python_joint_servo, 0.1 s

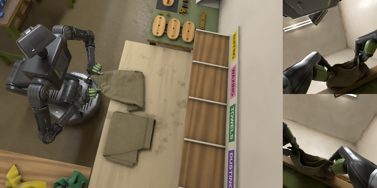R joints 10 48 -61 128 -115 -59 125, 372 -93 795, 92 38 11, -12 0 99, 0, tips 15 39 126, 16 56 127, 6 45 63, -11 43 56, -22 42 51. L joints 18 37 -73 114 -131 -70 124, 350 35 783, 86 -38 34, 37 0 -93, 0, tips 15 -37 126, 16 -53 126, 6 -45 63, -10 -43 56, -22 -42 51. Torso joints 162. Base. Camera 651 -554 2102, 0 35 -94, 98 18 7
right.servo_j([0.167, 0.842, -1.062, 2.232, -2.009, -1.033, 2.188])
right.gripper.move(0.000)
right.move_thumb(0.015, 0.039, 0.126)
right.move_index(0.016, 0.056, 0.127)
right.move_middle(0.006, 0.045, 0.063)
right.move_ring(-0.011, 0.043, 0.056)
right.move_little(-0.022, 0.042, 0.051)
left.servo_j([0.308, 0.641, -1.267, 1.993, -2.288, -1.216, 2.169])
left.gripper.move(0.000)
left.move_thumb(0.015, -0.037, 0.126)
left.move_index(0.016, -0.053, 0.126)
left.move_middle(0.006, -0.045, 0.063)
left.move_ring(-0.010, -0.043, 0.056)
left.move_little(-0.022, -0.042, 0.051)
torso.move(0.162)
base.move(0.000, 0.000, 0.000)

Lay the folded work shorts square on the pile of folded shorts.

right.servo_j([0.169, 0.844, -1.063, 2.236, -2.004, -1.032, 2.183])
right.move_thumb(0.016, 0.056, 0.120)
right.move_index(0.018, 0.039, 0.121)
right.move_ring(-0.011, 0.043, 0.055)
right.move_little(-0.021, 0.041, 0.051)
left.servo_j([0.310, 0.642, -1.265, 1.996, -2.284, -1.213, 2.168])
left.move_thumb(0.016, -0.054, 0.120)
left.move_index(0.018, -0.038, 0.121)
left.move_middle(0.006, -0.044, 0.063)
left.move_little(-0.021, -0.042, 0.051)
torso.move(0.185)
